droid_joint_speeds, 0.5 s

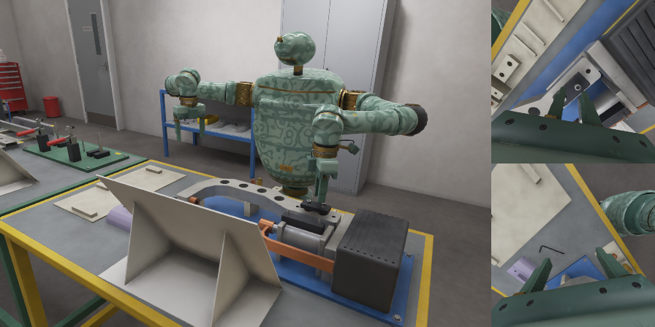R joints 110 66 -85 120 145 -125 39, 418 -301 207, 0 0 -100, -87 50 0, 84. L joints 103 42 -90 88 130 -113 21, 552 244 148, 0 0 -100, 88 47 0, 27. Torso joints 282. Base. Camera 1356 419 545, -83 -43 -36, -46 89 2

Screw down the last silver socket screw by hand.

[0.00, 0.00, 0.00, 0.00, 0.00, 0.00, 0.00, 0.24, -0.07, 0.04, 0.01, 0.00, -0.07, 0.05, -0.06, 0.75, 0.000, 0.000, 0.000, 0.000]
